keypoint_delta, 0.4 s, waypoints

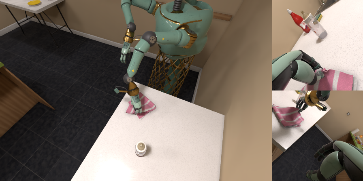R -67 581 661, 0 100 0, -51 0 -86, 36, tips 13 15 104, 18 64 105, 3 64 105. L -2 662 322, -2 100 -1, -53 0 85, 0, tips 14 -36 103, 17 -49 105, 3 -46 104. Camera 714, 0 82 57, 100 0 0

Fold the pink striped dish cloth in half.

R500500500503501504498501496t499499500i500500500m500500500 L501498501500500500500500500t501485494i500513495m500504498
